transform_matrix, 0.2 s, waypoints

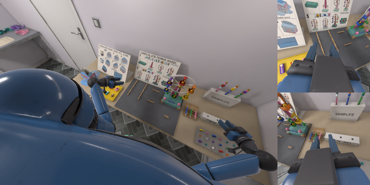R 480 -392 218, 80 28 -53, 33 -94 0, 33. L 486 393 217, 76 -38 -53, -45 -89 0, 45. Base. Camera 93 31 823, 49 24 -84, 44 -90 0
right matrix: 0.500 0.334 0.799 0.480 0.178 -0.942 0.283 -0.392 0.848 0.001 -0.531 0.218; gripper: 0.033
left matrix: 0.473 -0.450 0.757 0.486 -0.239 -0.893 -0.381 0.393 0.848 -0.001 -0.530 0.217; gripper: 0.045
base: 0.000 0.000 0.000

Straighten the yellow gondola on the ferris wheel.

done
